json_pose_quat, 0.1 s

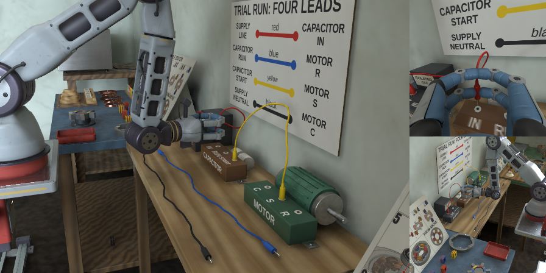R 849 15 117, 96 28 -2, 28 -96 -2, 0, tips 19 -4 131, 18 4 132, -18 9 130, -18 -11 129. Base. Camera 447 -980 404, 32 90 -29, 94 -34 0
{"arm": {"position": [0.849, 0.015, 0.117], "rotation": [0.105, -0.707, -0.093, -0.693], "gripper": 0.000, "thumb": [0.019, -0.004, 0.131], "index": [0.018, 0.004, 0.132], "middle": [-0.018, 0.009, 0.130], "ring": [-0.018, -0.011, 0.129]}, "base": [0.000, 0.000, 0.000]}

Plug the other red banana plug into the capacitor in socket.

{"arm": {"position": [0.853, 0.019, 0.113], "rotation": [0.091, -0.701, -0.094, -0.701], "thumb": [0.019, 0.017, 0.113], "index": [0.018, -0.027, 0.102], "middle": [-0.018, -0.018, 0.107], "ring": [-0.018, 0.017, 0.107]}}
